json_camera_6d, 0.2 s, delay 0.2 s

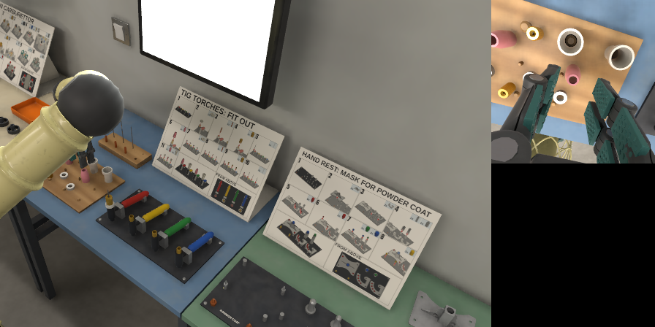R -524 -22 1362, -10 76 64, 81 43 -39, 41. Base. Camera 1026, 10 -76 -64
{"arm": {"position": [-0.524, -0.022, 1.362], "rotation": [0.577, -0.483, 0.659, 0.811, 0.434, -0.392], "gripper": 0.041}, "base": [0.000, 0.000, 0.000]}

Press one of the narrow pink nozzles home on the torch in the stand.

{"arm": {"position": [-0.526, -0.003, 1.380], "rotation": [0.577, -0.487, 0.656, 0.811, 0.437, -0.389], "gripper": 0.038}, "base": [0.000, 0.000, 0.000]}
